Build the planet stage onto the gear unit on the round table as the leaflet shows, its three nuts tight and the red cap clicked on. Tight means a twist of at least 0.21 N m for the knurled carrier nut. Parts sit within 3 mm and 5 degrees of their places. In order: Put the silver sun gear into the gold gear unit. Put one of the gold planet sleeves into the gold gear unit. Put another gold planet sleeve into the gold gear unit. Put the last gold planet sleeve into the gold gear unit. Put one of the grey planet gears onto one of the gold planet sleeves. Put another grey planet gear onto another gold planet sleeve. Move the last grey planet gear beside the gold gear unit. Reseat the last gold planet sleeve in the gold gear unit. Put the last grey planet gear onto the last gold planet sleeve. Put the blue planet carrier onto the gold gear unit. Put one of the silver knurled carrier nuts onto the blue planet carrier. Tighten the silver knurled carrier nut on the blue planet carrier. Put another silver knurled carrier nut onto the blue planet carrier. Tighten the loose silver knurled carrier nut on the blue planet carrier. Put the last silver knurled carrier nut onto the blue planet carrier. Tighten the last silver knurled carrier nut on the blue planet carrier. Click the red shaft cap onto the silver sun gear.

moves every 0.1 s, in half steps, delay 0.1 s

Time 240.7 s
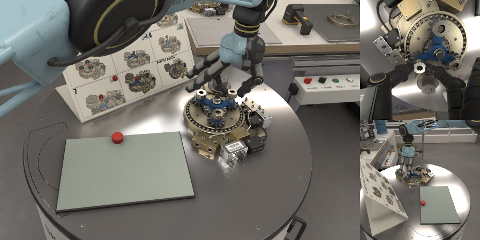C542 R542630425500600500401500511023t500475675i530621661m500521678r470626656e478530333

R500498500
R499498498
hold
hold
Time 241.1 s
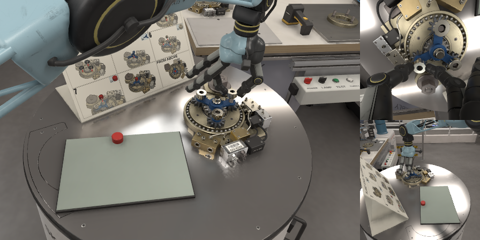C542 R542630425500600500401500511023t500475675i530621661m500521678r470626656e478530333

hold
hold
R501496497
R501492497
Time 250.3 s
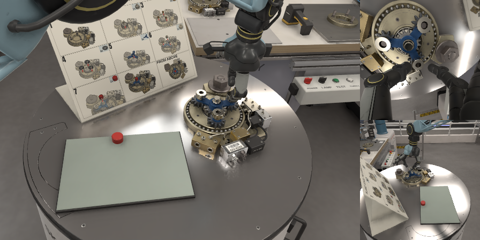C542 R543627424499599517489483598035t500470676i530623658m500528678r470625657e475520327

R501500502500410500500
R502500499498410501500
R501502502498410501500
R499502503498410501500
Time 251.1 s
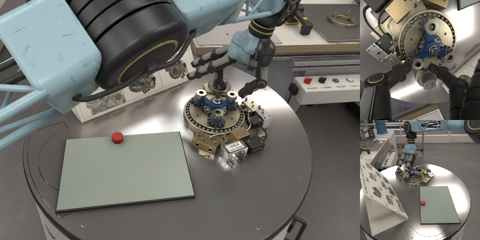C542 R543627424483598504403482516035t500470676i530623658m500528678r470625657e484541331

R501522502497408499500e511580519
R500518500497426499500e506562516
R500510500499462498500
hold
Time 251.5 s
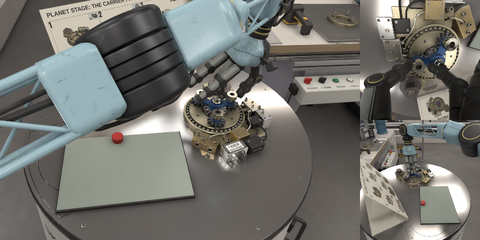C542 R543631424484598493411482457034t500470676i530623658m500527678r470625657e487556334

R497500499500500500500
R498502501500500500500
Rm500502501
hold
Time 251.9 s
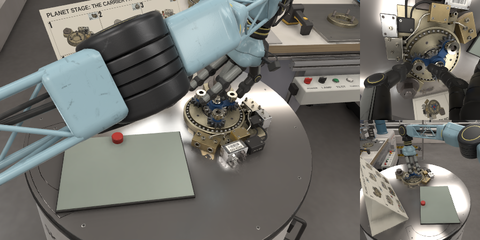C542 R543632424484598492414482453034t500470676i530623658m500527678r470625657e487557335

R499500498500502500500t500503500m500498500
R499500498500506500500t500505500m500496500
R501500497500510500500m500496500
R501498497500514500500t500502499i500501499m500497499r500499501
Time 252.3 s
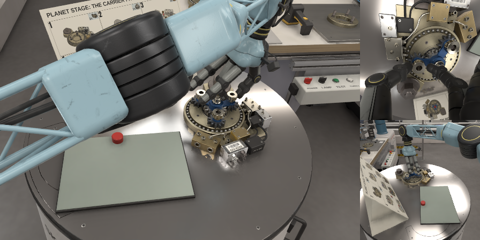C542 R543632424484598492412482455029t500472676i530623658m500524678r470625657e487557335

R501498497500532500500t500510497i500498501m500486495r500495504e502484489
R499498498500562500500t500518493i500494505m500475489r500493506e497458485
R499498498500586500500t500522491i500492506m500471486r500493506e491436482
R499498498502596499500i500493505m500472487r500492506e483420485
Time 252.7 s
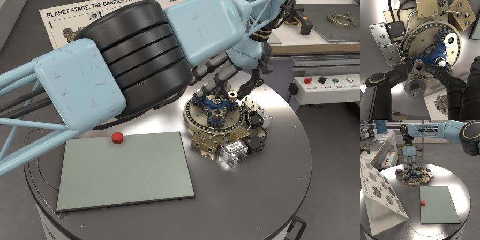C542 R543632424483598497403483484024t500473675i530617664m500520676r470620661e487553333

R499496498503596501500t500522492i500495503m500471487r500492506e474416491
R498496497503594501500t500522492i500499501m500470487r500492506
R498496497501592502500t500523491m500470486r500492505e480436485
R498496497501592502500i500503498r500492505
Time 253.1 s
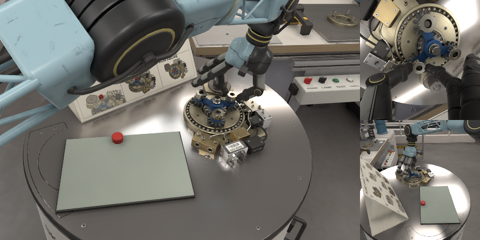C542 R543632424485599508414483548023t500474675i530606672m500520676r470611668e483538331

R498496497501592502500t500522492i500501499m500471487r500493504
R496496498503592501500t500521492r500493504
R497496499503590501500
R496496501502590499500t500520493m500472488r500495502
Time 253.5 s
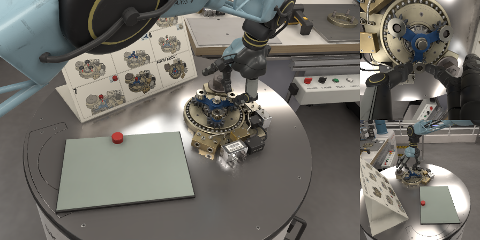C542 R543632424493599516460483590023t500474675i530604673m500520677r470602673e479527328

R496496501500590500500
R496496501501590502500t500519493m500473488r500497501
R496496501503586501500r500496502
R496496501502558499500t500518494m500474489
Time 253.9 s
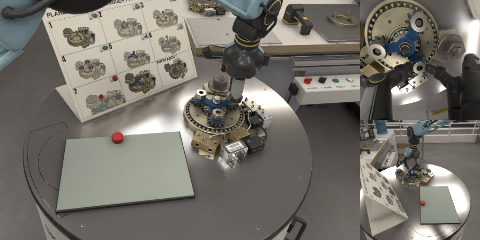C542 R543632424503599517521483596023t500474675i530603673m500521677r470597675e471519331

hold
Rt500517494r500499500
Rm500475489
Rt500513496i500504497m500480492
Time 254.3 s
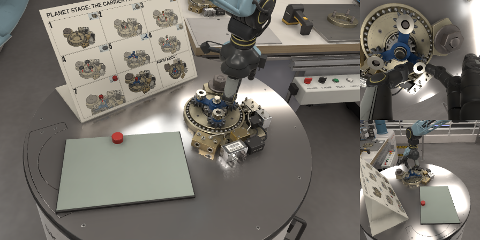C542 R543632424507598516538483591023t500474675i530603673m500521677r470594676e467516334

Rt500505499i500502499m500492498
R499494498t500499500i500501500m500500501
R499492498500494500500m500501500
R500490500500482500500
R498492501500456500500t500499500i500499500m500500499
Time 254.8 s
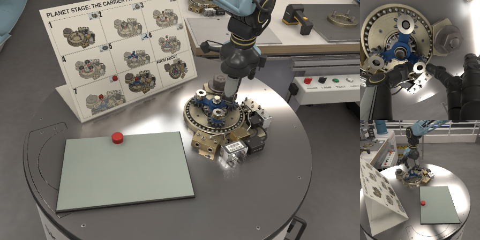C542 R543632424507598516536483592027t500473676i530603673m500523678r470594676e467516334

R498496501500430500500t500498499i500502499m500503499r500504499
R501500502500416500500t500497500i500503498
R501500502500410500500r500503499
R501500502500408500500t500499500
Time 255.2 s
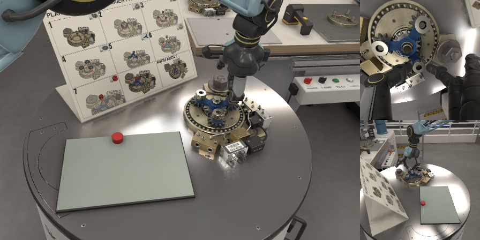C542 R542631424499598517495483598031t500470675i530606672m500525677r470598675e473520330

R500500500500408500500i500506496m500501501r500505497
R501500502498410501500
R501500502498410501500m500501500
R501502502500410500500i500508495r500506497
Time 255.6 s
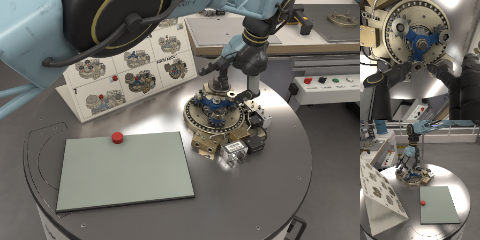C542 R542630424489598513436483575034t500469675i530604673m500526678r470601673e480529328

R500500500500408500500t500501500i500507495
R498500501499408498500r500503498
R498500504499408498500i500507495r500508494
R498502504499408498500i500506496m500501500r500511492e507558529
